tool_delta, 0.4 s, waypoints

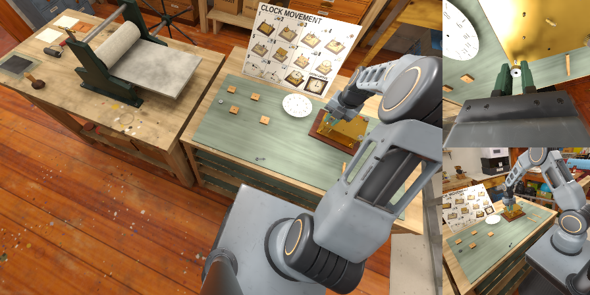R 418 604 415, 0 100 0, 76 0 -65, 19. Base. Camera 729, 0 90 44, 100 0 0

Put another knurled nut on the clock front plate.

R501500515500500500481 B500500500
